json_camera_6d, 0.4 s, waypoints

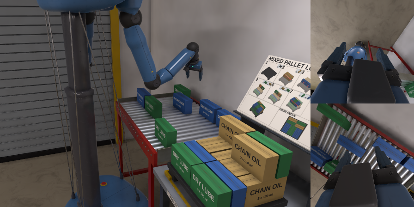R 254 -173 1737, 15 68 72, 90 22 -39, 76. L -616 -234 2184, -1 94 34, 91 -13 40, 94. Base. Camera 687, 1 -94 -34
{"right": {"position": [0.254, -0.173, 1.737], "rotation": [0.418, -0.699, 0.580, 0.897, 0.215, -0.386], "gripper": 0.076}, "left": {"position": [-0.616, -0.234, 2.184], "rotation": [-0.417, -0.314, 0.853, 0.909, -0.134, 0.395], "gripper": 0.094}, "base": [0.000, 0.000, 0.000]}

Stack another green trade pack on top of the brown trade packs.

{"right": {"position": [0.234, -0.217, 1.880], "rotation": [0.064, -0.738, 0.672, 0.998, 0.056, -0.034], "gripper": 0.076}, "left": {"position": [-0.616, -0.234, 2.184], "rotation": [-0.417, -0.314, 0.853, 0.909, -0.134, 0.395], "gripper": 0.094}, "base": [0.000, 0.000, 0.000]}
